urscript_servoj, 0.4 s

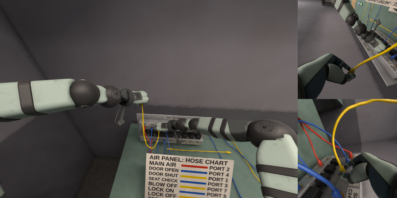R joints 110 22 42 91 -3 -9 -109, 575 -13 1034, 44 14 -89, -3 99 14, 3, tips 15 28 104, 14 50 105, 6 38 53, -9 36 46. L joints 155 36 50 119 30 2 -80, 520 87 1301, 64 14 -76, -37 92 -14, 3, tips 13 -29 105, 13 -50 105, 5 -38 53, -8 -36 47. Torso joints 847. Base. Camera 142 10 1598, 81 9 -58, 11 -99 0
servoj([1.9161, 0.3910, 0.7295, 1.5818, -0.0516, -0.1604, -1.9026]) # right
rq_move(246) # right
set_thumb([0.015, 0.028, 0.104]) # right
set_index([0.014, 0.050, 0.105]) # right
set_middle([0.006, 0.038, 0.053]) # right
set_ring([-0.009, 0.036, 0.046]) # right
servoj([2.7045, 0.6233, 0.8772, 2.0757, 0.5308, 0.0323, -1.3995]) # left
rq_move(247) # left
set_thumb([0.013, -0.029, 0.105]) # left
set_index([0.013, -0.050, 0.105]) # left
set_middle([0.005, -0.038, 0.053]) # left
set_ring([-0.008, -0.036, 0.047]) # left
set_torso([0.847])
set_base([0.000, 0.000, 0.0000])

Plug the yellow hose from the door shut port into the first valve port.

servoj([1.9181, 0.3983, 0.7240, 1.6050, -0.0695, -0.1097, -1.9289]) # right
rq_move(255) # right
set_thumb([0.014, 0.038, 0.101]) # right
set_index([0.015, 0.040, 0.102]) # right
servoj([2.7033, 0.6230, 0.8769, 2.0744, 0.5300, 0.0323, -1.4002]) # left
rq_move(255) # left
set_thumb([0.014, -0.040, 0.101]) # left
set_index([0.015, -0.038, 0.101]) # left
